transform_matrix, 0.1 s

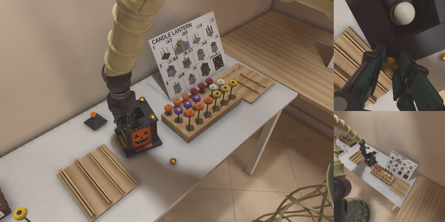R 744 -246 172, 0 1 -100, -99 10 0, 21. Base. Camera 502 324 878, 11 -68 -73, -99 -16 0
matrix: -0.102 -0.995 0.001 0.744 -0.995 0.102 0.013 -0.246 -0.013 0.001 -1.000 0.172; gripper: 0.021
base: 0.000 0.000 0.000

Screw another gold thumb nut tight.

matrix: -0.528 -0.849 -0.003 0.744 -0.849 0.528 0.004 -0.248 -0.001 0.005 -1.000 0.173; gripper: 0.012
